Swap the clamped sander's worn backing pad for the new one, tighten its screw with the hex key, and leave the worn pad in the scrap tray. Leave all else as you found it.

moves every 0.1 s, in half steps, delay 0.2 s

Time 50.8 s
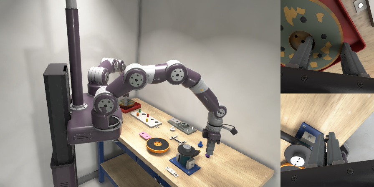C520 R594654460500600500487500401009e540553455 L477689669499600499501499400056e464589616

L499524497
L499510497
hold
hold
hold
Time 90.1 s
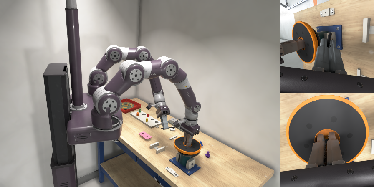C520 R575664491500600499464501593009e533553474 L547657518519571432480570568005e507553552

R500498500501620498500
R500498500501620498500
R500498500501622498500
R500498500501622498500
R500498500499620497500
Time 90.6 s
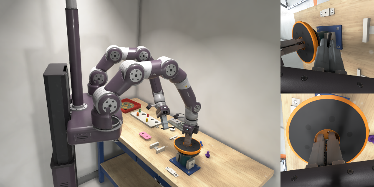C520 R575664491500600500568500573009e533553474 L547657518519571432480570568005e507553552

R501498498499620497500
R501500498501620498500
R498500499501620498500
R498500499501620498500
R498500499501612498500e506496502 Le498502499
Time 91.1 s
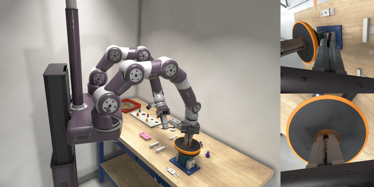C520 R575664491500600500595500470009e533553474 L546657518519571432480570568005e507553552

R498500499499570497500
R498500499498526499500
hold
R498500499500500500500
hold
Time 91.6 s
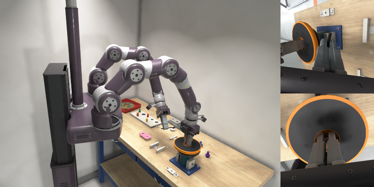C520 R575664491501600500557500418009e534552475 L547657518519571432480570568005e507553552

hold
R498500499500450500510
R498500499500400500506
R498500499500378500500
R498500499500376500500
R496500498499380502500
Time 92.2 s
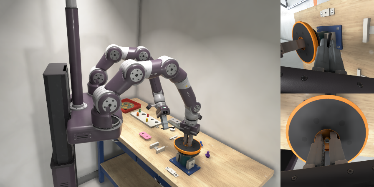C520 R575664491501600500593499463015e534552474 L547657518519571432480570568005e507553552

R496500498499380502500
R498498499500378500500
R498498499500378500500
R498498499500380500500
R496500498500380500500
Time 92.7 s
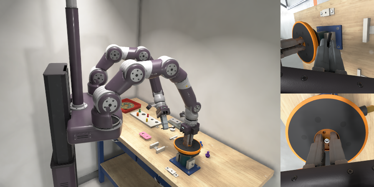C520 R575664491501600500574499568015e534552474 L547657518519571432480570568005e507553552

R498498499500380500500
R498498499497380501500
R498498499498380499500
R498498499500380500500
R498498499499378502500
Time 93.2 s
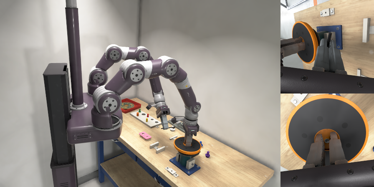C520 R575664491501600500472501596015e534552475 L547657518519571432480570568005e507553552

R498498499499378502500
R498498499500380500500
R498498499500380500500
R498498499500380500500
R498498499500380500500
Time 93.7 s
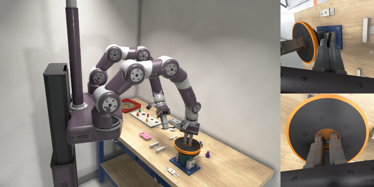C520 R575664491500600500401500516015e534552474 L547657518519571432480570568005e507553552

R498498499500380500500
R498498499500378500500
R498498499500378500500
R498498499500388500500
R498498499500430500500
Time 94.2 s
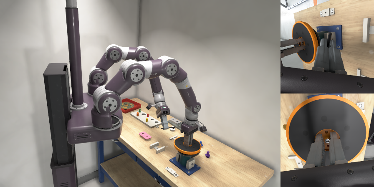C520 R575664491500600500443500418015e534552474 L547657518519571432480570568005e507553552

R498500499500482500486
R498500499501546498500
R498498499501596498500
R498498499500618500500
R498498499500622500500
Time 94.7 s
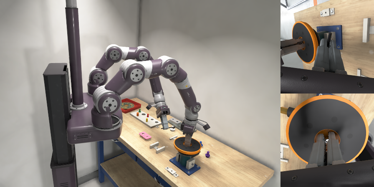C520 R575664491501600500440501420009e534552474 L547657518519571432480570568005e507553552

R497498501500622500500
R497500501500620500500
R497500501501620498500
R500500500501620498500
R500500500500620500500
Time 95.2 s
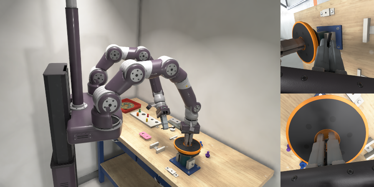C520 R575664491501600500402501520009e534552474 L547657518519571432480570568005e507553552

R500500500500620500500
R500500500501620498500
R500500500501622498500
R500500500501622498500
R500500500501620498500
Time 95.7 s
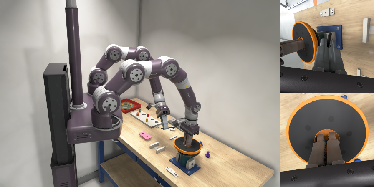C520 R575664491500600499475501597009e534552475 L547657518519571432480570568005e507553552

R500500500501620498500
R500500500501620498500
R500500500501622498500
R500500500501620498500
R500500500501622498500
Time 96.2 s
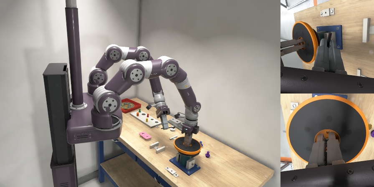C520 R575664491500600500576500565009e534553475 L547657518519571432480570568005e507553552

R498500499501622498500
R498500499501622498500
R498500499501622498500
R498500499501622498500
R498500499500612500510
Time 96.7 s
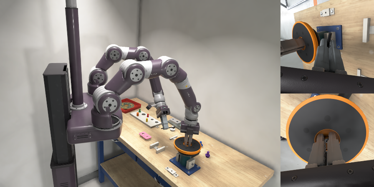C520 R575664491501600500591500459009e534552474 L547657518519571432480570568005e507553552

R498500499500572500506
R498498499
R498488499
R499476502498500499521
R503466503
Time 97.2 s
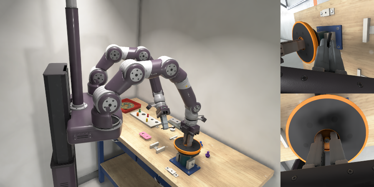C520 R575663491501600500558500418015e533552474 L547657518519571432480570568005e507553552

R507462505500500500500
R503474503
hold
hold
hold
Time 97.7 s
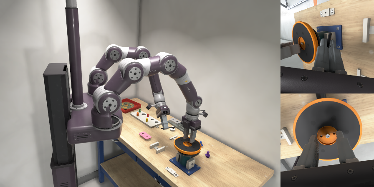C520 R576657492501600500557499418036e532548474 L547657518519571432480570568005e507553552

R487496516514506503500
R474492533529512509500
R468490537534514512500
R467490538534516512500
R467492538535516514500
R467490538534514516500
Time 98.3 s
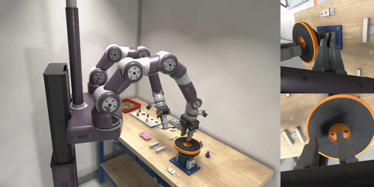C520 R572656498495598518550518415036e531546471 L547657518519571432480570568005e507553552

R467490538534514516500
R467490538534514516500
R468488537534514518500
R468486537534512518500
R467486538533512520500
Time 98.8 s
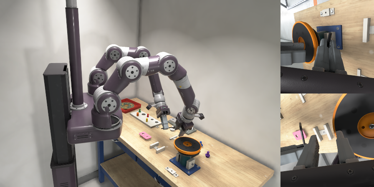C520 R563653509486587548534550420036e531548468 L547657518519571432480570568005e507553552

R470488535531512519500
R481492520521508513500
hold
hold
hold
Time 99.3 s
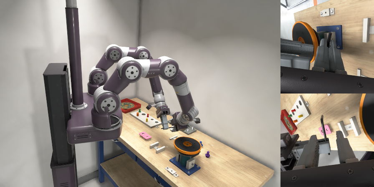C520 R557651516480571568519571432036e532552466 L547657518519571432480570568005e507553552

hold
R497498501
R496498500
R496498500
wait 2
R497508514498500499490
R495518524498500499484
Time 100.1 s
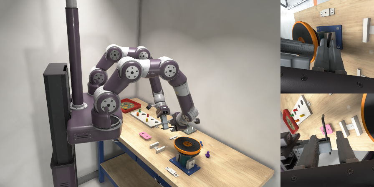C520 R557651517480570568519571432036e532552466 L547657518519571432480570568005e507553552

R494520526
R493518523
R493514517
R493512512
hold
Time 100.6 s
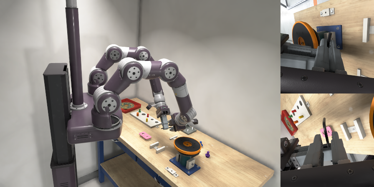C520 R556656522480571567519570432020e533556471 L547657518519571432480570568005e507553552

hold
hold
R498498499498500499480
hold
hold
